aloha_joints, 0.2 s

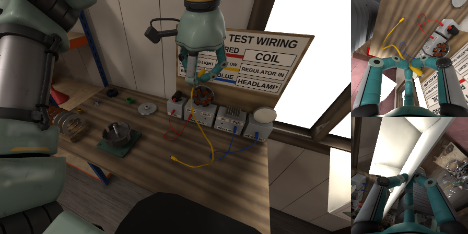R joints 156 64 -134 80 -128 147 -49, 389 -524 322, 0 0 -100, -100 2 0, 0, tips 0 -11 146, 4 2 146, -5 2 145. L joints 127 29 -87 103 -105 124 93, 423 105 333, 15 -1 -99, 51 86 7, 8, tips 0 13 132, 9 -5 130, -10 -8 132. Torso joints 305. Base. Head 23 42. Camera 103 30 507, 69 29 -67, 38 -92 0
[2.220, 0.506, -1.521, 1.791, -1.831, 2.161, 1.617, 0.06, 0.000, 0.013, 0.132, 0.009, -0.005, 0.130, -0.010, -0.008, 0.132, 2.731, 1.118, -2.340, 1.391, -2.238, 2.574, -0.861, 0.00, 0.000, -0.011, 0.146, 0.004, 0.002, 0.146, -0.005, 0.002, 0.145, 0.305, 0.000, 0.000, 0.000, 0.395, 0.728]

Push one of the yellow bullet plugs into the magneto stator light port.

[2.111, 0.600, -1.536, 1.935, -1.877, 2.083, 1.686, 0.00, 0.000, 0.010, 0.130, 0.008, -0.005, 0.129, -0.007, -0.004, 0.130, 2.733, 1.118, -2.339, 1.392, -2.238, 2.574, -0.860, 0.24, 0.000, 0.015, 0.129, -0.027, -0.016, 0.116, 0.026, -0.015, 0.116, 0.305, 0.000, 0.000, 0.000, 0.393, 0.727]
